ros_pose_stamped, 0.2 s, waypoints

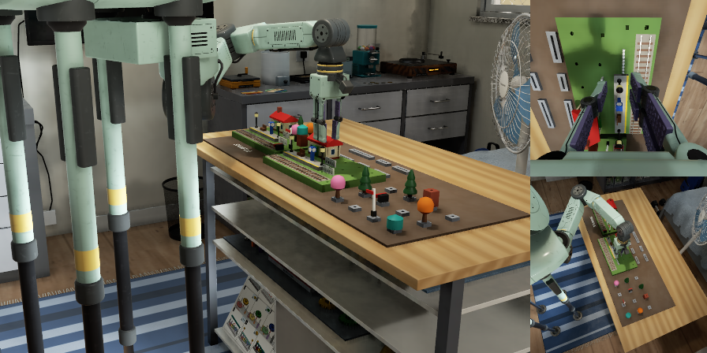R 539 -152 123, 0 0 -100, -95 30 0, 33. Base. Camera -673 -1133 478, 68 67 -29, 70 -71 0
pose: {position: {x: 0.5391, y: -0.1519, z: 0.1235}, orientation: {x: 0.592, y: -0.806, z: -0.002, w: 0.001}}
gripper: {position: 0.0334}
base: {forward: 0.0000, left: 0.0000, turn_left: 0.000}

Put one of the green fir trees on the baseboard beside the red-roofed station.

pose: {position: {x: 0.5221, y: -0.2074, z: 0.1225}, orientation: {x: 0.589, y: -0.808, z: -0.001, w: 0.001}}
gripper: {position: 0.0431}
base: {forward: 0.0000, left: 0.0001, turn_left: 0.000}
